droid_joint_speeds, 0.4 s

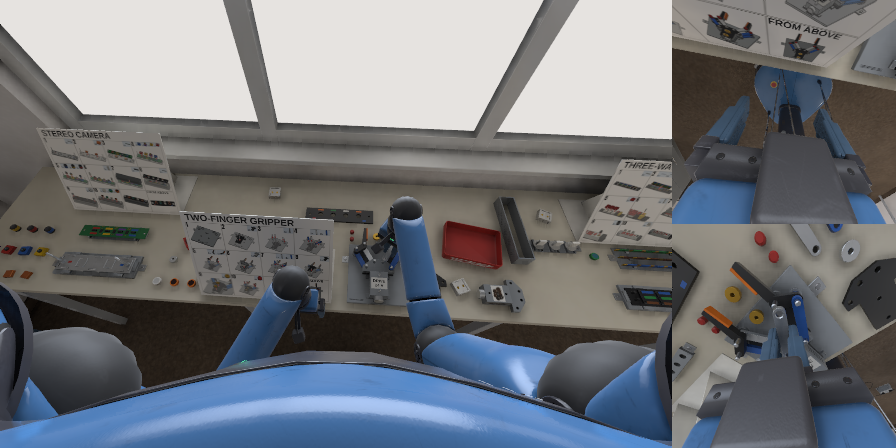R joints -7 8 93 0 -101 43, 484 -164 88, 0 0 -100, -59 -81 0, 15. L joints -30 -19 124 0 -106 28, 283 98 112, 0 0 -100, -4 -100 0, 94. Torso joints 776. Base. Camera 98 2 886, 51 1 -86, 2 -100 0

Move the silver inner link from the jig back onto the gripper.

[-0.01, 0.02, -0.08, 0.00, 0.05, -0.11, 0.90, 0.00, 0.00, 0.00, 0.00, 0.00, 0.00, 0.00, 0.000, 0.000, 0.000, 0.000]
